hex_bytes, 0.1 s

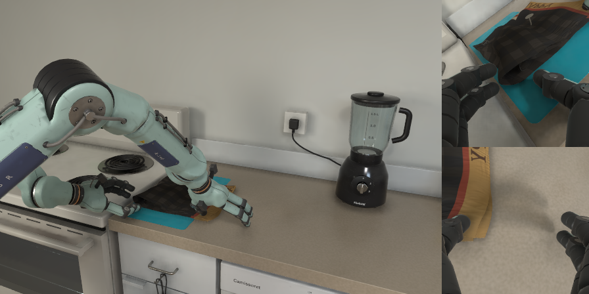R 17 535 946, 36 78 51, 89 -12 -44, 129, tips 0 -77 177, 15 75 178, -15 75 178. L -287 530 1027, 66 40 64, 53 35 -77, 50, tips 0 37 177, 15 -35 178, -15 -36 178. Camera 569, 0 32 95, 100 -1 0

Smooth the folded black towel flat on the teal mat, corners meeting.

80080080080080080025B800800800800800800800800800800800800800800800ACA800800800800800800800800800
